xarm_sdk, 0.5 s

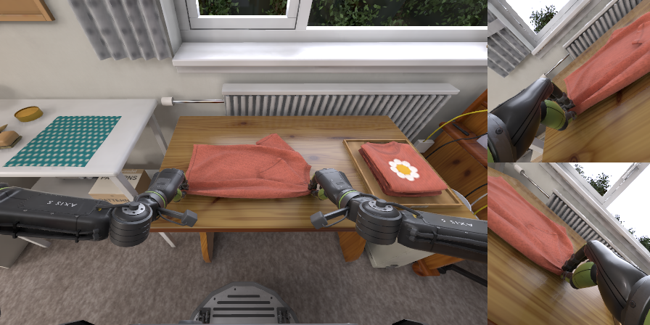R 415 -214 29, 37 5 -93, 91 15 38, 0, tips 16 37 125, 22 52 126, 6 52 127, -13 47 121, -27 49 110. L 415 180 32, 38 -3 -92, -92 9 -38, 0, tips 16 -33 123, 21 -47 125, 5 -46 125, -12 -47 122, -28 -49 109. Base. Head 0 49. Camera 99 0 513, 66 0 -75, 0 -100 0
right.set_servo_cartesian([414.5, -213.6, 28.8, 157.8, 0.5, 99.1])
right.set_gripper_position(0)
right.move_thumb(16.5, 37.1, 124.7)
right.move_index(21.5, 51.8, 126.1)
right.move_middle(6.0, 52.3, 126.9)
right.move_ring(-12.7, 46.8, 121.2)
right.move_little(-27.2, 48.8, 109.5)
left.set_servo_cartesian([415.0, 180.4, 31.8, -157.4, 0.4, -95.6])
left.set_gripper_position(0)
left.move_thumb(16.0, -32.8, 123.5)
left.move_index(21.1, -47.2, 124.6)
left.move_middle(4.9, -45.8, 124.8)
left.move_ring(-12.1, -46.8, 121.9)
left.move_little(-28.0, -48.8, 109.3)
base.move(0.0, 0.0, 0.0)
head.move(-0.1, 48.8)

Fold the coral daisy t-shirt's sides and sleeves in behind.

right.set_servo_cartesian([406.9, -213.0, 28.8, 160.6, 0.5, 99.2])
right.set_gripper_position(391)
right.move_thumb(14.9, 16.7, 124.7)
right.move_index(20.4, 75.9, 125.2)
right.move_middle(3.9, 76.4, 125.3)
right.move_ring(-12.7, 72.8, 121.1)
right.move_little(-28.7, 77.2, 109.8)
left.set_servo_cartesian([407.3, 181.1, 30.9, -160.5, 0.2, -96.0])
left.set_gripper_position(401)
left.move_thumb(14.7, -16.3, 125.0)
left.move_index(20.7, -77.4, 124.7)
left.move_middle(4.2, -76.4, 124.9)
left.move_ring(-12.3, -76.1, 121.1)
left.move_little(-28.9, -73.1, 109.9)
base.move(0.0, 0.1, 0.0)
